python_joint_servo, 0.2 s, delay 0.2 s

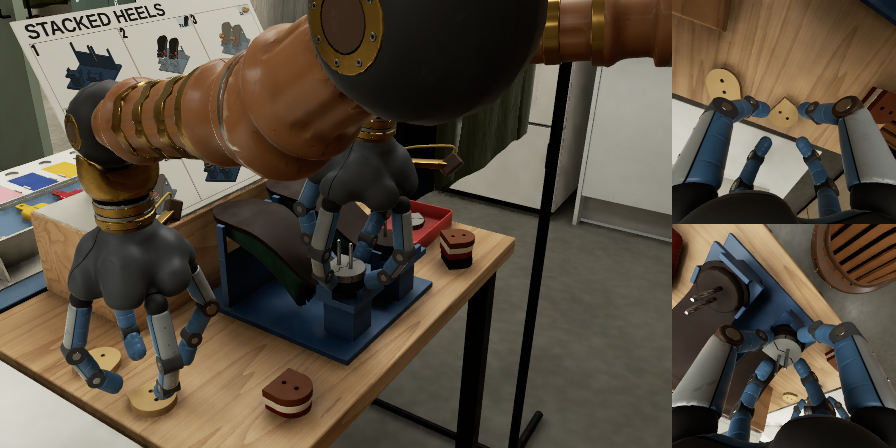R joints 8 -20 -17 101 -8 -73 -76, 418 -153 111, 17 -2 -99, 9 100 0, 50, tips 0 -33 181, 39 0 179, 0 36 181, -39 0 179. L joints -23 9 4 67 -1 -75 84, 550 73 54, 0 0 -100, -44 -90 -1, 62, tips 0 41 179, 41 0 179, 0 -41 179, -41 0 179. Torso joints 802. Camera 59 504 529, 45 -78 -44, -87 -49 -1
right.servo_j([0.144, -0.343, -0.297, 1.769, -0.143, -1.275, -1.320])
right.gripper.move(0.050)
right.move_thumb(0.000, -0.033, 0.181)
right.move_index(0.039, 0.000, 0.179)
right.move_middle(0.000, 0.036, 0.181)
right.move_ring(-0.039, 0.000, 0.179)
left.servo_j([-0.409, 0.152, 0.075, 1.161, -0.018, -1.309, 1.459])
left.gripper.move(0.062)
left.move_thumb(0.000, 0.041, 0.179)
left.move_index(0.041, 0.000, 0.179)
left.move_middle(0.000, -0.041, 0.179)
left.move_ring(-0.041, 0.000, 0.179)
torso.move(0.802)

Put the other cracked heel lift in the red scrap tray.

right.servo_j([0.143, -0.344, -0.297, 1.777, -0.141, -1.282, -1.322])
right.gripper.move(0.034)
right.move_thumb(0.000, -0.029, 0.181)
right.move_index(0.040, 0.000, 0.179)
right.move_middle(0.000, 0.033, 0.181)
left.move_thumb(0.000, 0.040, 0.179)
